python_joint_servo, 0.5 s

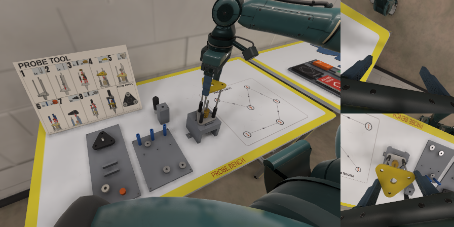R joints 109 68 -102 107 99 -94 7, 425 -338 1052, 0 0 -100, -52 85 0, 76. L joints 89 96 -94 136 -94 86 -123, 278 361 967, 0 -1 -100, -29 96 0, 110. Torso joints 423. Base. Head -26 46. Camera 102 -35 1352, 63 -30 -72, -43 -90 0
right.servo_j([1.902, 1.185, -1.775, 1.866, 1.720, -1.636, 0.122])
right.gripper.move(0.076)
left.servo_j([1.551, 1.679, -1.644, 2.378, -1.633, 1.501, -2.147])
left.gripper.move(0.110)
torso.move(0.423)
base.move(0.000, 0.000, 0.000)
head.move(-0.450, 0.798)

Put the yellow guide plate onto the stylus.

right.servo_j([1.886, 1.186, -1.780, 1.867, 1.709, -1.619, 0.120])
right.gripper.move(0.066)
